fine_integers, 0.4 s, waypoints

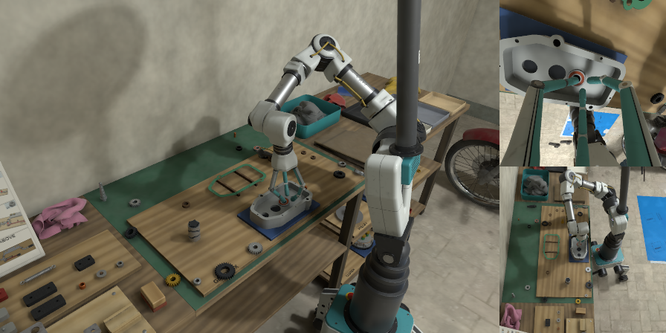R 363 63 62, -8 -17 -98, -43 -88 19, 19, tips 0 -16 200, 14 8 200, -14 8 200. Base. Camera -42 1008 872, 42 -71 -56, -85 -53 3
36296,6259,6201,28818,-6576,-672,1948,0,-1604,19999,1412,847,19984,-1390,773,19988,0,0,0

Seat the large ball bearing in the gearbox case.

36466,6080,5379,28827,-6572,-652,1941,0,-1550,19943,1388,843,19977,-1378,773,19993,4,10,2
